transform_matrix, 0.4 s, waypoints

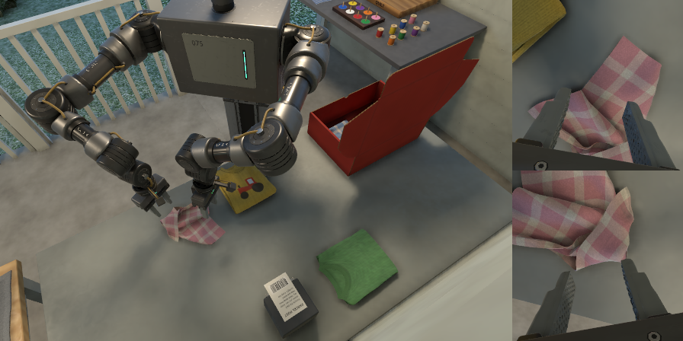R 484 -148 885, -1 10 -100, 95 -31 -4, 47. L 446 7 874, 11 -2 -99, 99 -11 11, 53. Base. Camera 866 322 1777, -55 -18 -82, -25 97 -5
right matrix: 0.311 0.950 -0.007 0.484 0.946 -0.309 0.099 -0.148 0.092 -0.038 -0.995 0.885; gripper: 0.047
left matrix: 0.111 0.988 0.107 0.446 0.994 -0.109 -0.023 0.007 -0.011 0.109 -0.994 0.874; gripper: 0.053
base: 0.000 0.000 0.000

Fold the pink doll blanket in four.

right matrix: 0.696 0.714 0.076 0.394 0.710 -0.700 0.072 -0.076 0.105 0.004 -0.994 0.847; gripper: 0.050
left matrix: 0.488 0.871 -0.049 0.511 0.866 -0.491 -0.094 0.035 -0.106 0.004 -0.994 0.844; gripper: 0.050
